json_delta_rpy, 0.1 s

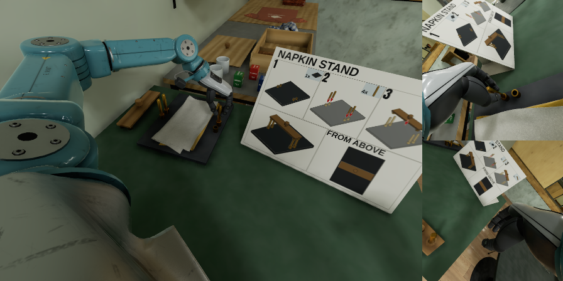R 474 -228 167, 1 0 -100, 76 65 1, 30, tips 15 25 124, 21 69 126, 4 70 125. L 503 462 72, 0 -1 -100, -77 64 0, 2, tips 15 -37 124, 21 -57 126, 4 -51 124. Base. Head 52 46. Camera 152 63 482, 43 55 -72, 78 -62 0

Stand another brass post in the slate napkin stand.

{"left": {"position": {"x": 0.0, "y": -0.1, "z": 1.7}, "grip": 0.00}}
